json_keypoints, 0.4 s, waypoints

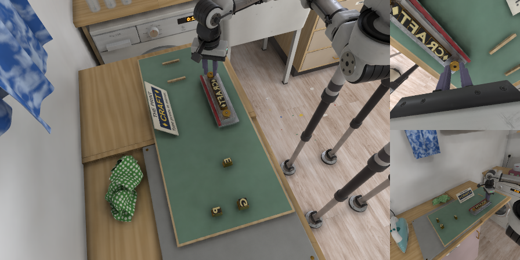R 583 -266 941, 0 0 -100, 86 -51 0, 21. Base. Camera 760 387 1624, -7 -53 -84, -96 26 -8
{"arm": {"points": [582.6, -266.2, 1061.0, 565.3, -255.7, 941.0, 600.7, -276.6, 941.1]}, "base": [0.0, 0.0, 0.000]}

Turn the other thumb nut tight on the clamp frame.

{"arm": {"points": [582.7, -266.0, 1060.9, 568.6, -257.5, 940.9, 597.5, -274.5, 940.9]}}
